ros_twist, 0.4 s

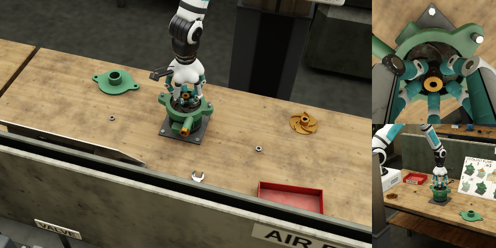R 526 -195 136, 0 1 -100, -98 22 0, 35, tips 0 -26 147, 24 -7 146, 14 20 147, -15 21 147, -24 -8 147. Base. Camera 1416 53 1090, -62 -17 -76, -27 96 1

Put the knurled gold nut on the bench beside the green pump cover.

twist: {linear: {x: 0.000, y: 0.000, z: 0.008}, angular: {x: 0.00, y: 0.00, z: 0.05}}
gripper: {position: 0.026}
thumb: {thumb_x: 0.000, thumb_y: 0.014, thumb_z: 0.000}
index: {index_x: -0.010, index_y: 0.002, index_z: 0.000}
middle: {middle_x: -0.006, middle_y: -0.009, middle_z: 0.000}
ring: {ring_x: 0.008, ring_y: -0.010, ring_z: 0.000}
little: {little_x: 0.014, little_y: 0.005, little_z: 0.000}
cmd_vel: {linear: {x: 0.000, y: 0.000}, angular: {z: 0.000}}
